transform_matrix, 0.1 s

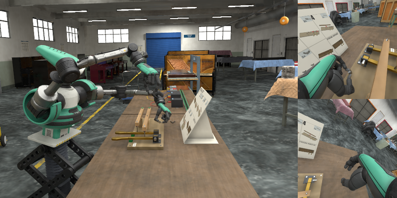R 628 -63 1180, -1 0 -100, 97 -24 -1, 31, tips 15 24 125, 24 69 125, 7 70 125, -10 40 66, -22 39 60. L 587 238 917, -19 -45 -87, -91 41 -2, 19, tips 18 -23 106, 17 -70 108, 6 -45 65, -10 -42 58, -22 -41 53. Base. Camera 1030 -1336 1376, -31 93 -18, 95 31 -2
right matrix: 0.242 0.970 -0.008 0.628 0.970 -0.242 0.000 -0.063 -0.002 -0.007 -1.000 1.180; gripper: 0.031; thumb: 0.015 0.024 0.125; index: 0.024 0.069 0.125; middle: 0.007 0.070 0.125; ring: -0.010 0.040 0.066; little: -0.022 0.039 0.060
left matrix: -0.370 -0.910 -0.187 0.587 -0.793 0.414 -0.447 0.238 0.485 -0.017 -0.875 0.917; gripper: 0.019; thumb: 0.018 -0.023 0.106; index: 0.017 -0.070 0.108; middle: 0.006 -0.045 0.065; ring: -0.010 -0.042 0.058; little: -0.022 -0.041 0.053
base: 0.000 0.000 0.000

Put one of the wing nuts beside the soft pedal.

right matrix: 0.242 0.970 -0.008 0.627 0.970 -0.242 0.000 -0.063 -0.002 -0.007 -1.000 1.180; ring: -0.010 0.040 0.065; little: -0.021 0.039 0.060
left matrix: -0.330 -0.933 -0.142 0.583 -0.848 0.359 -0.390 0.247 0.415 -0.009 -0.910 0.926; gripper: 0.004; thumb: 0.017 -0.024 0.105; index: 0.018 -0.065 0.106; middle: 0.006 -0.044 0.065; ring: -0.011 -0.042 0.058; little: -0.021 -0.041 0.053
